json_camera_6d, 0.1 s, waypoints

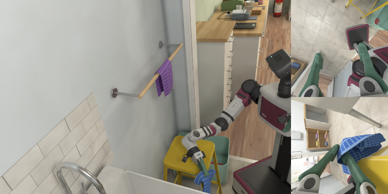R 332 425 1329, 38 81 -46, -2 50 86, 2. L 640 170 1019, 15 83 54, -34 -47 82, 100. Camera 1799, -15 -83 -54
{"right": {"position": [0.332, 0.425, 1.329], "rotation": [-0.926, 0.315, -0.206, -0.022, 0.502, 0.864], "gripper": 0.002}, "left": {"position": [0.640, 0.170, 1.019], "rotation": [-0.929, 0.305, -0.208, -0.337, -0.469, 0.816], "gripper": 0.100}}

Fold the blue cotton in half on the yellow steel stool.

{"right": {"position": [0.319, 0.408, 1.368], "rotation": [-0.925, 0.319, -0.206, -0.020, 0.501, 0.865], "gripper": 0.000}, "left": {"position": [0.640, 0.170, 1.018], "rotation": [-0.929, 0.305, -0.209, -0.337, -0.469, 0.817], "gripper": 0.100}}
